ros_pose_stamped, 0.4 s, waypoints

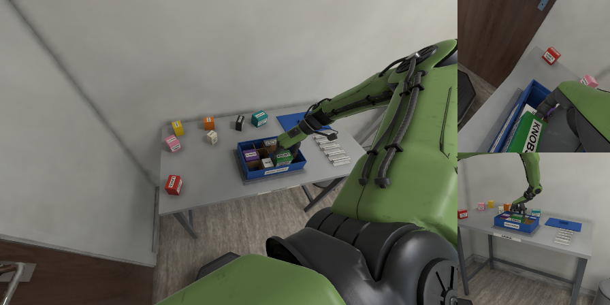R 401 -422 110, 0 0 -100, 22 97 0, 47, tips 15 4 124, 15 89 125, 7 44 66, -10 42 59. Base. Head -25 52. Camera 118 -32 670, 56 -26 -79, -42 -91 0
pose: {position: {x: 0.4013, y: -0.4216, z: 0.1095}, orientation: {x: 0.112, y: 0.994, z: 0.001, w: 0.000}}
gripper: {position: 0.0474}
thumb: {thumb_x: 0.0149, thumb_y: 0.0041, thumb_z: 0.1242}
index: {index_x: 0.0150, index_y: 0.0887, index_z: 0.1253}
middle: {middle_x: 0.0066, middle_y: 0.0445, middle_z: 0.0665}
ring: {ring_x: -0.0097, ring_y: 0.0416, ring_z: 0.0586}
base: {forward: 0.0000, left: 0.0000, turn_left: 0.000}
head: {pan: -0.438, tilt: 0.909}

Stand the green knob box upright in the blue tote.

pose: {position: {x: 0.4021, y: -0.4216, z: 0.1009}, orientation: {x: 0.112, y: 0.994, z: 0.001, w: 0.001}}
gripper: {position: 0.0321}
thumb: {thumb_x: 0.0153, thumb_y: 0.0101, thumb_z: 0.1243}
index: {index_x: 0.0153, index_y: 0.0838, index_z: 0.1256}
middle: {middle_x: 0.0066, middle_y: 0.0445, middle_z: 0.0664}
